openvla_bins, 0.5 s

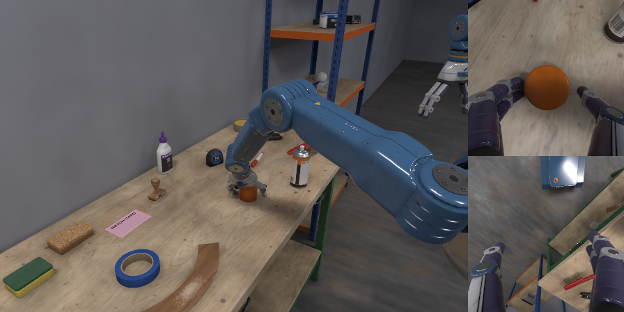R 637 -136 1013, 0 90 43, -97 10 -21, 126, tips 0 -75 146, 12 74 147, -12 74 147. L 47 123 1184, 16 50 85, 96 13 -25, 85, tips 0 59 146, 12 -43 147, -12 -43 147. Camera 1558, 1 -90 -44

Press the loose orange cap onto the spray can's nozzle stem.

128 128 128 128 128 128 255 128 128 128 128 128 128 128 128 128 128 128 128 128 128 128 156 128 128 128 128 133 128 128 133 128
